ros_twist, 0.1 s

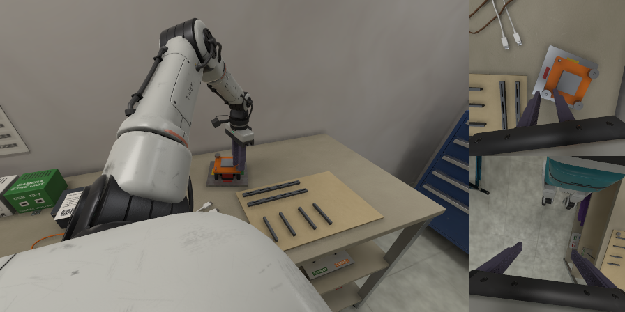R 371 -104 1205, 0 0 -100, 0 100 0, 128. L 337 682 934, 0 0 -100, -15 99 0, 33. Base. Head 70 33. Camera 101 84 1393, 29 79 -54, 94 -34 0

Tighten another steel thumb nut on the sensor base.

right_twist: {linear: {x: 0.000, y: 0.000, z: 0.000}, angular: {x: 0.00, y: 0.00, z: 0.00}}
right_gripper: {position: 0.128}
left_twist: {linear: {x: 0.000, y: 0.000, z: 0.000}, angular: {x: 0.00, y: 0.00, z: 0.00}}
left_gripper: {position: 0.000}
cmd_vel: {linear: {x: 0.000, y: 0.000}, angular: {z: 0.00}}
head: {pan: 0.00, tilt: 0.00}
